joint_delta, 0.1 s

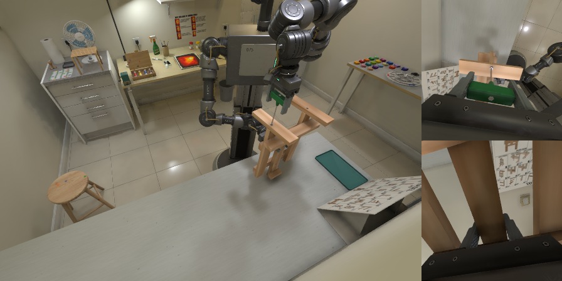R joints 27 8 -89 101 53 -23 13, 480 115 251, 83 56 1, -56 83 0, 48. L joints 135 -10 -124 67 -72 58 -79, 543 8 555, -2 0 -100, -87 -49 1, 75. Torso joints 886. Base. Camera 1135 -186 975, -69 -6 -73, -7 100 -2

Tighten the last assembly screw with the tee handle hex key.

R500502500500498495501490 L498506501501500498793490 T499 B500500500
